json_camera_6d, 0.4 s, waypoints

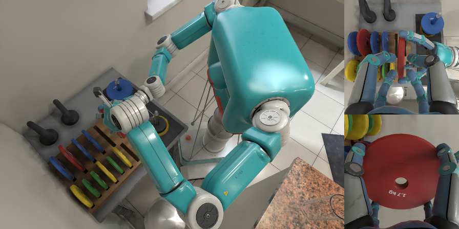R -217 28 767, -70 64 -32, -36 -69 -63, 126, tips 0 -77 121, 75 0 122, 0 74 122, -75 0 121. L -193 9 677, -45 4 89, 5 -100 7, 31, tips 0 22 124, 22 0 123, 0 -22 123, -22 0 123. Base. Camera 1670, 2 -47 -88
{"right": {"position": [-0.217, 0.028, 0.767], "rotation": [0.623, 0.326, -0.711, -0.355, -0.692, -0.629], "gripper": 0.126, "thumb": [0.000, -0.077, 0.121], "index": [0.075, 0.000, 0.122], "middle": [0.000, 0.074, 0.122], "ring": [-0.075, 0.000, 0.121]}, "left": {"position": [-0.193, 0.009, 0.677], "rotation": [-0.893, -0.075, -0.444, 0.050, -0.996, 0.069], "gripper": 0.031, "thumb": [0.000, 0.022, 0.124], "index": [0.022, 0.000, 0.123], "middle": [0.000, -0.022, 0.123], "ring": [-0.022, 0.000, 0.123]}, "base": [0.000, 0.000, 0.000]}

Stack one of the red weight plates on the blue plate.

{"right": {"position": [-0.217, 0.020, 0.768], "rotation": [0.607, 0.341, -0.717, -0.383, -0.665, -0.641], "gripper": 0.122, "thumb": [0.000, -0.045, 0.127], "index": [0.029, -0.003, 0.127], "middle": [0.000, 0.029, 0.127], "ring": [-0.031, -0.003, 0.126]}, "left": {"position": [-0.179, 0.008, 0.649], "rotation": [-0.893, -0.076, -0.443, 0.050, -0.996, 0.070], "gripper": 0.035, "thumb": [0.000, 0.024, 0.123], "index": [0.024, 0.000, 0.123], "middle": [0.000, -0.024, 0.123], "ring": [-0.024, 0.000, 0.123]}, "base": [0.000, 0.000, 0.000]}
